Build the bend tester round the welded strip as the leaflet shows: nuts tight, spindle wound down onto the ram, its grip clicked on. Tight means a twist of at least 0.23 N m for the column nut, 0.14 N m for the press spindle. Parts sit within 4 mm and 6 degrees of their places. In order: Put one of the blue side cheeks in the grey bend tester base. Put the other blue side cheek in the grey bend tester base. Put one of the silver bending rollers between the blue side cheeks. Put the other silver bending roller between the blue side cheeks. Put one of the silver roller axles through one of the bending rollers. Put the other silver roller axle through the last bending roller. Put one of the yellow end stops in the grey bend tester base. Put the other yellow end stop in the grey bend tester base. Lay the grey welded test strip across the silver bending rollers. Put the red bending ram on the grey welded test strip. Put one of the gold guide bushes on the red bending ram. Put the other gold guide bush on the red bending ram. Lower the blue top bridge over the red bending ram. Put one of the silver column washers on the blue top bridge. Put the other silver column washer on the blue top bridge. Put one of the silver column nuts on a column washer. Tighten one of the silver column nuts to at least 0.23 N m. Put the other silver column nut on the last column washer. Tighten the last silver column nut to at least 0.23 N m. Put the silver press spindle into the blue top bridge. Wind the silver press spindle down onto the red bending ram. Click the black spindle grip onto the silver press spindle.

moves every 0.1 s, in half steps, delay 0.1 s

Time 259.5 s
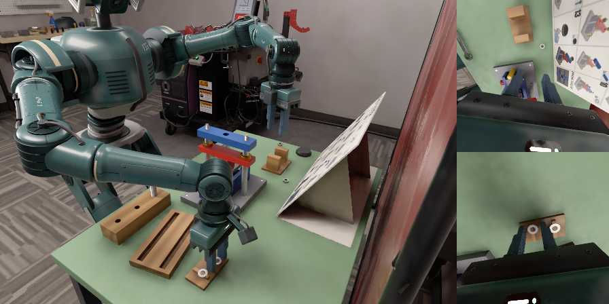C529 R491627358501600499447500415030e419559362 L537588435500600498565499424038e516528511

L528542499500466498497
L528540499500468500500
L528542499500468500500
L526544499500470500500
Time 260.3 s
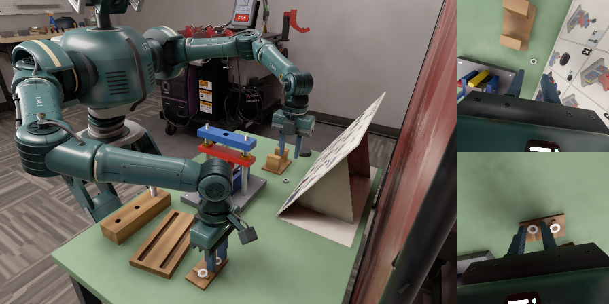C529 R491627358501600499447500415030e419559362 L548610436500600499590499456038e516538505

L500548500500498498496
L500536500
L500524500
L502514500
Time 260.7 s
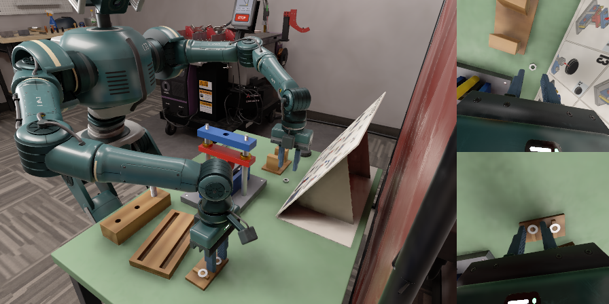C529 R491627358501600499447500415030e419559362 L548618436501600499590499457034e516542504

L502506500
L500504500
hold
hold
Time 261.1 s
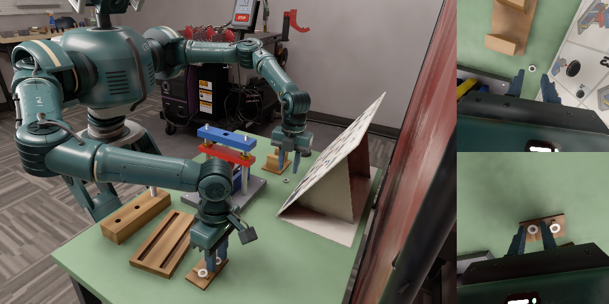C529 R491627358501600499447500415030e419559362 L548620436501600499590498457034e516543504

hold
R500500500500500500495
hold
R500500500500500500495
R500500500500500500495
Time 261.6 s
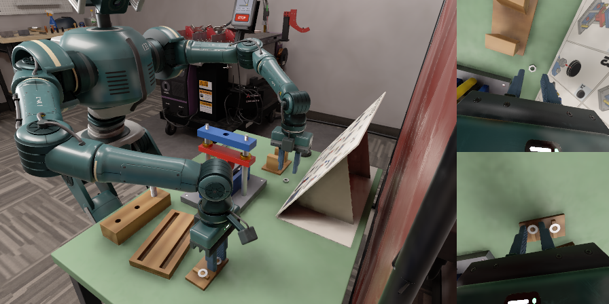C529 R491627358501600499447500415022e419559362 L548620436501600498590498457034e516543504

R500500500500500500495
R500500500500500500495
hold
R500500500500500500495
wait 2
R500490500
R500478502
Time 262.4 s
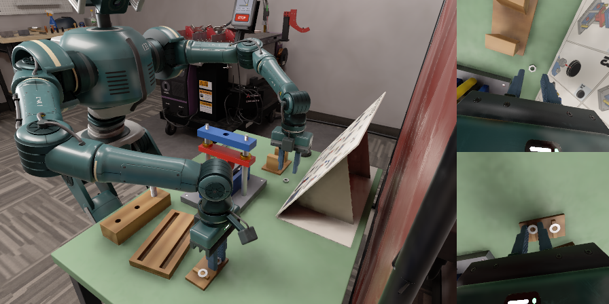C529 R491627358501600499447500415019e418559362 L548619436501600498590498457034e516543504

R500464502
R500452502
R500442504
R500436506
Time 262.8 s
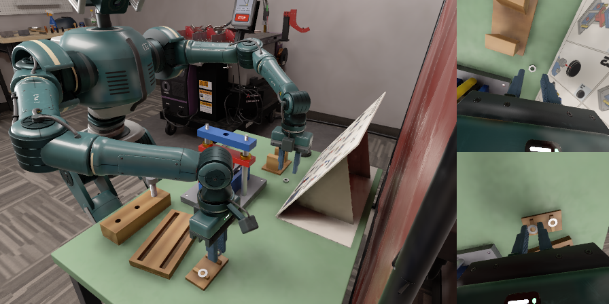C529 R491618359501600499447500415019e418554360 L548620436501600498590498457034e516543504

R500436510
R501440516
R503446524
R507448530
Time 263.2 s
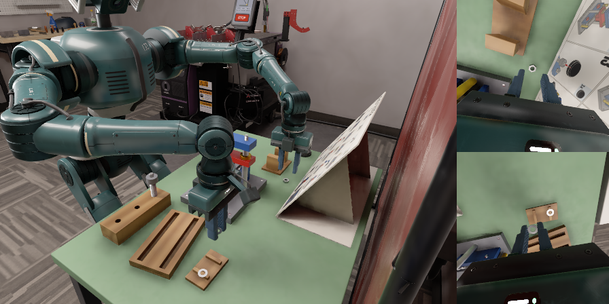C529 R491604361501600499447500415019e418548360 L548620436501600499590498457034e516543504

R512454540
R514458545500500500505
R514460551
R514462553
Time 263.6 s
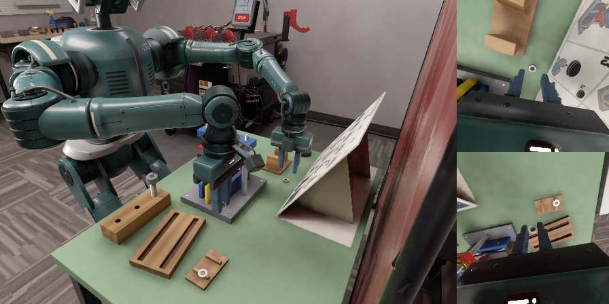C529 R494594371501600499447500415019e421544362 L548620436501600499590498457034e516543504

R512464553
R514462551
R514464551
R514464553
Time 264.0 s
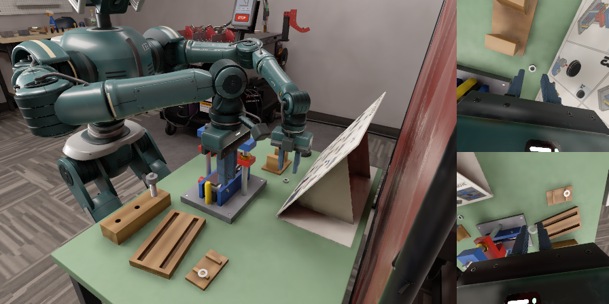C529 R497585382501600499447500415019e426540366 L548619436501600499590498457034e516543504

R515462555
R512462553
R514462553
R516464553
